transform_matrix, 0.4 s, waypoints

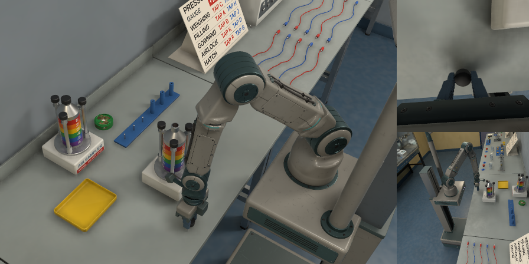R 311 266 35, 0 0 -100, 1 -100 0, 30. Base. Camera -51 996 1249, 32 -63 -71, -85 -52 8
matrix: 1.000 0.005 0.003 0.311 0.005 -1.000 0.001 0.266 0.003 -0.001 -1.000 0.035; gripper: 0.030
base: 0.000 0.000 0.000

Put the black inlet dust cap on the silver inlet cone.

matrix: 1.000 0.005 0.002 0.330 0.005 -1.000 -0.001 0.248 0.002 0.001 -1.000 0.192; gripper: 0.000
